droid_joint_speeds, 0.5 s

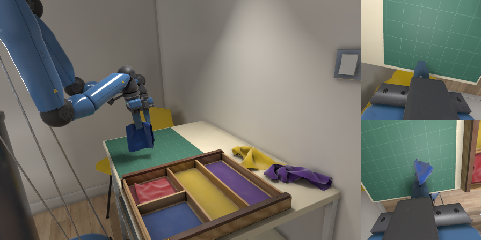R joints -32 4 106 -4 -105 31, 420 -20 950, 10 -1 -99, -1 -100 1, 3. L joints 7 13 81 9 -90 -97, 533 236 880, 8 -15 -99, -100 0 -8, 0. Torso joints 797. Base. Camera 195 -1021 1286, 37 88 -31, 91 -41 -7

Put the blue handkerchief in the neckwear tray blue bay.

[0.12, -0.09, 0.13, 0.00, 0.00, -0.12, 1.00, 0.00, 0.00, 0.00, 0.00, 0.00, 0.00, 1.00, 0.000, 0.000, 0.000, 0.000]
